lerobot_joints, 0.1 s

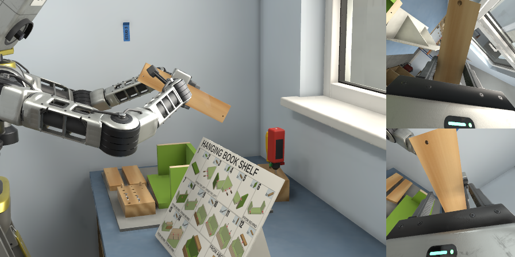R joints 70 34 -67 88 -43 32 -122, 538 33 374, 21 98 -7, 50 -5 87, 82. L joints 60 25 -38 68 114 -61 -122, 599 40 340, 21 -96 -18, 50 -5 86, 59. Torso joints 443. Base. Camera 80 -1555 613, 30 93 -22, 95 -32 -3
{"right_j1.pos": 70.4, "right_j2.pos": 33.9, "right_j3.pos": -66.7, "right_j4.pos": 88.4, "right_j5.pos": -43.2, "right_j6.pos": 31.8, "right_j7.pos": -121.9, "right_grip.pos": 75, "left_j1.pos": 59.8, "left_j2.pos": 24.7, "left_j3.pos": -38.4, "left_j4.pos": 68.4, "left_j5.pos": 114.0, "left_j6.pos": -61.4, "left_j7.pos": -122.0, "left_grip.pos": 54, "t1.pos": 443.0, "forward.pos": 0.0, "left.pos": 0.0, "turn_left.pos": 0.0}

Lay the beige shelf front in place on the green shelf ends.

{"right_j1.pos": 69.5, "right_j2.pos": 37.4, "right_j3.pos": -65.2, "right_j4.pos": 90.5, "right_j5.pos": -42.3, "right_j6.pos": 33.5, "right_j7.pos": -122.1, "right_grip.pos": 75, "left_j1.pos": 59.8, "left_j2.pos": 24.7, "left_j3.pos": -38.4, "left_j4.pos": 68.6, "left_j5.pos": 114.0, "left_j6.pos": -61.4, "left_j7.pos": -121.8, "left_grip.pos": 45, "t1.pos": 443.1, "forward.pos": 0.0, "left.pos": 0.0, "turn_left.pos": 0.0}
